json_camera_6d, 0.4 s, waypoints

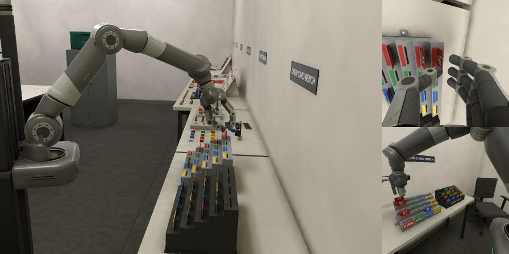R 151 -6 1483, 43 88 20, 90 -40 -17, 10, tips 0 -18 176, 30 16 178, 0 16 179, -30 16 179. Base. Camera 567, 2 -97 -26
{"arm": {"position": [0.151, -0.006, 1.483], "rotation": [0.070, -0.252, 0.965, 0.900, -0.402, -0.171], "gripper": 0.010, "thumb": [0.000, -0.018, 0.176], "index": [0.030, 0.016, 0.178], "middle": [0.000, 0.016, 0.179], "ring": [-0.030, 0.016, 0.179]}, "base": [0.000, 0.000, 0.000]}

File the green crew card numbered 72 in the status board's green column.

{"arm": {"position": [0.125, 0.025, 1.327], "rotation": [0.072, -0.253, 0.965, 0.901, -0.399, -0.171], "gripper": 0.013, "thumb": [0.000, -0.019, 0.176], "index": [0.030, 0.017, 0.178], "middle": [0.000, 0.017, 0.178], "ring": [-0.030, 0.017, 0.178]}, "base": [0.000, 0.000, 0.000]}
